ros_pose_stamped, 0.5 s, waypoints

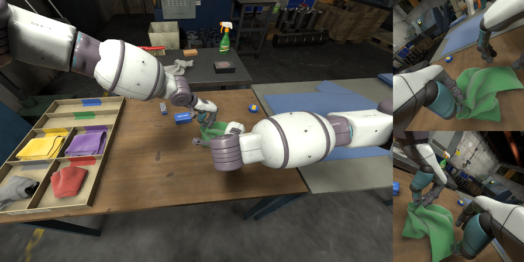R 554 -190 889, 22 -16 -96, 78 -57 27, 41, tips 21 27 153, 30 88 154, 6 88 154. L 690 -105 863, 0 0 -100, -42 91 0, 0, tips 22 -48 153, 31 -68 155, 6 -67 153. Base. Head -6 50. Camera 204 -8 1409, 63 -6 -77, -10 -100 0
right_pose: {position: {x: 0.5537, y: -0.1897, z: 0.8887}, orientation: {x: 0.883, y: 0.450, z: 0.061, w: 0.120}}
right_gripper: {position: 0.0406}
right_thumb: {thumb_x: 0.0214, thumb_y: 0.0273, thumb_z: 0.1532}
right_index: {index_x: 0.0300, index_y: 0.0882, index_z: 0.1543}
right_middle: {middle_x: 0.0059, middle_y: 0.0884, middle_z: 0.1544}
left_pose: {position: {x: 0.6899, y: -0.1045, z: 0.8633}, orientation: {x: 0.216, y: -0.976, z: 0.000, w: 0.002}}
left_gripper: {position: 0.0000}
left_thumb: {thumb_x: 0.0222, thumb_y: -0.0482, thumb_z: 0.1527}
left_index: {index_x: 0.0312, index_y: -0.0683, index_z: 0.1547}
left_middle: {middle_x: 0.0063, middle_y: -0.0673, middle_z: 0.1535}
base: {forward: 0.0000, left: 0.0000, turn_left: 0.000}
head: {pan: -0.099, tilt: 0.881}

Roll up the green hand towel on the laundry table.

right_pose: {position: {x: 0.5552, y: -0.1773, z: 0.8617}, orientation: {x: 0.904, y: 0.400, z: 0.059, w: 0.141}}
right_gripper: {position: 0.0407}
right_thumb: {thumb_x: 0.0213, thumb_y: 0.0278, thumb_z: 0.1530}
right_index: {index_x: 0.0300, index_y: 0.0890, index_z: 0.1543}
right_middle: {middle_x: 0.0059, middle_y: 0.0891, middle_z: 0.1544}
left_pose: {position: {x: 0.6898, y: -0.1044, z: 0.8630}, orientation: {x: 0.215, y: -0.977, z: 0.000, w: 0.001}}
left_thumb: {thumb_x: 0.0238, thumb_y: -0.0736, thumb_z: 0.1417}
left_index: {index_x: 0.0290, index_y: -0.0498, index_z: 0.1468}
left_middle: {middle_x: 0.0059, middle_y: -0.0604, middle_z: 0.1496}
